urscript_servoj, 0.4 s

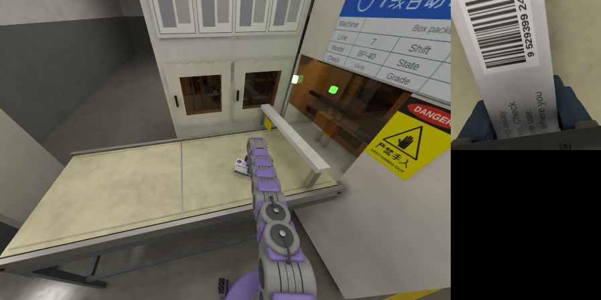R joints -1 32 0 -1 -1 28 -70, 771 1 49, 4 -2 -100, -94 33 -5, 58. Torso joints 206. Base. Head 3 42. Camera 59 146 881, 74 4 -68, 5 -100 0
servoj([-0.0157, 0.5628, 0.0059, -0.0216, -0.0154, 0.4973, -1.2284])
rq_move(99)
set_torso([0.206])
set_base([0.000, 0.000, 0.0000])
set_head([0.0509, 0.7397])

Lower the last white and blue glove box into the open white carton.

servoj([-0.0102, 0.5096, 0.0017, 0.0057, -0.0178, 0.5126, -1.2266])
rq_move(126)
set_head([0.0523, 0.7394])
